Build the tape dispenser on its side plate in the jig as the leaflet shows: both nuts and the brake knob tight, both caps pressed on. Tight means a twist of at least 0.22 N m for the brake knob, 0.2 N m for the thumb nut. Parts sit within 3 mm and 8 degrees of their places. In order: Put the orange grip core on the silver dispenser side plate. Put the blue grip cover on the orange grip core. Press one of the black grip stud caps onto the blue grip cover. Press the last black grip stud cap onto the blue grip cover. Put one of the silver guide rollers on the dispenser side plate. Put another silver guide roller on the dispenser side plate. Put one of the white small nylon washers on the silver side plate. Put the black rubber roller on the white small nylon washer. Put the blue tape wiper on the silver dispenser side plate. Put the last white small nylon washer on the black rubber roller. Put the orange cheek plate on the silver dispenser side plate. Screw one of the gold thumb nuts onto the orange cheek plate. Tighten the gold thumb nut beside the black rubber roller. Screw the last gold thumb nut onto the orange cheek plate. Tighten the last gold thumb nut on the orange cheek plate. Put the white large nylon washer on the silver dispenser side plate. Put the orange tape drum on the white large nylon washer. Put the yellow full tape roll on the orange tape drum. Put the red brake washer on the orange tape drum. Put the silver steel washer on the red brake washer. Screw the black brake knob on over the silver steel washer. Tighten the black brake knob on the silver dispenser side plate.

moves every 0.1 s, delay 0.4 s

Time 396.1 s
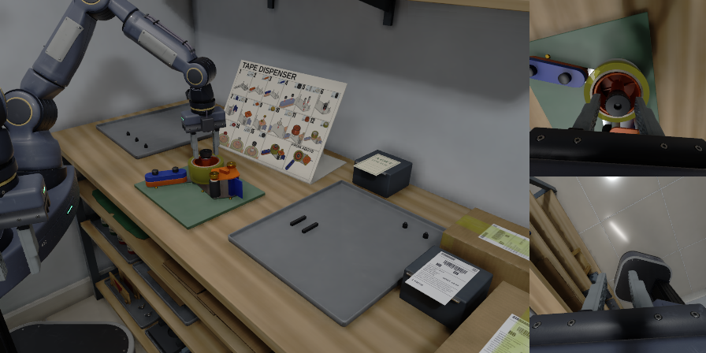C528 R417596361500600500406500466030e357510404 L458630522500600500577500564047e394528537

L499499500500498500480
hold
hold
hold
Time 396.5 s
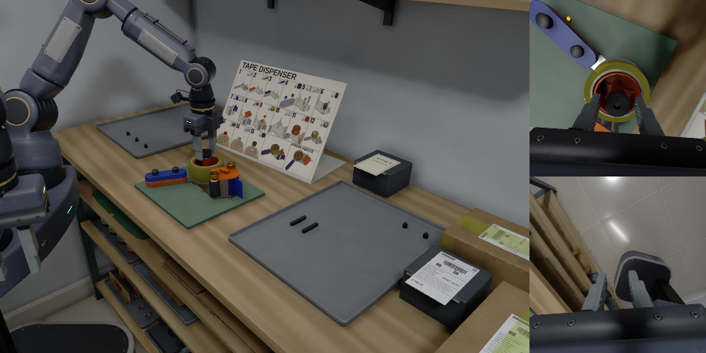C528 R417596361500600500406500466030e357510404 L458630522500600500553500585047e394527535

hold
hold
hold
L499500500500500500493
L499500500500500500504
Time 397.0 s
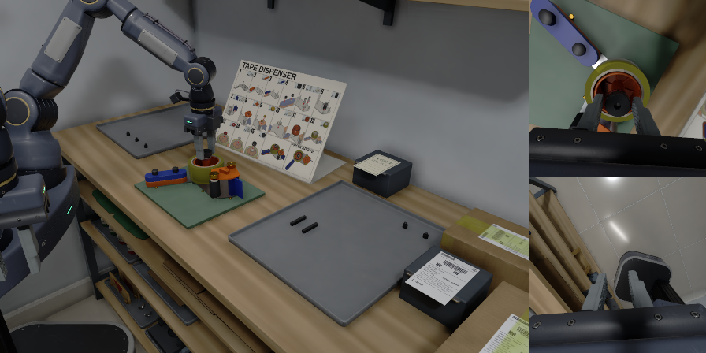C528 R416596361500600500406500466030e357510404 L458630522500600500553500585033e394527535

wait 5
L498500500500508500500
L498500500500518500500
L498500500500529500500
L498500500500537500500
L497500499500542500500
L497500499500542500500
